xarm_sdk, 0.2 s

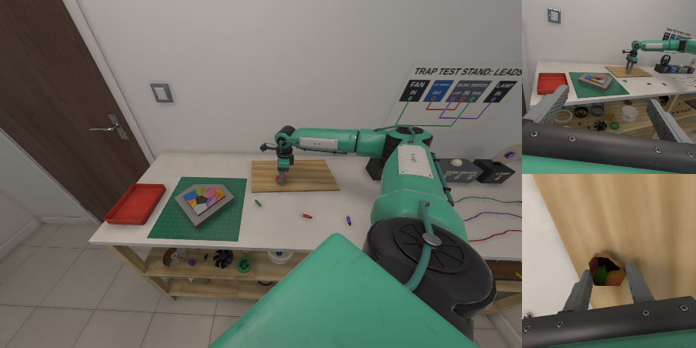R 554 -506 905, 2 0 -100, 75 -66 2, 46. L 364 391 1134, 43 -90 -7, -90 -43 2, 110. Base. Head -37 41. Camera 121 -52 1454, 60 -46 -66, -61 -79 0
right.set_servo_cartesian([554.4, -506.1, 904.7, 178.9, -0.7, 48.4])
right.set_gripper_position(356)
left.set_servo_cartesian([363.9, 391.4, 1134.1, 167.7, -85.8, -52.3])
left.set_gripper_position(850)
base.move(0.0, 0.0, 0.0)
head.move(-37.4, 40.9)

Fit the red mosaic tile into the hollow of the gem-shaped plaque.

right.set_servo_cartesian([563.0, -468.9, 933.5, 171.3, -4.1, 43.2])
right.set_gripper_position(274)
left.set_servo_cartesian([363.6, 391.8, 1133.9, 168.2, -85.9, -52.8])
